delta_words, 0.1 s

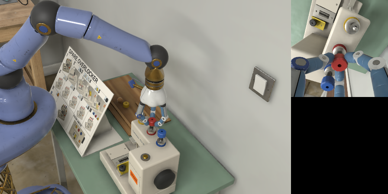R 54 773 878, 0 100 0, 92 0 40, 22, tips 0 -19 146, 17 9 146, -17 10 146. Base. Camera 1037, 2 61 79, 100 -4 0

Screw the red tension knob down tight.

R left 1 up 2 cw 27 close 15t500514493i482491490m519488489
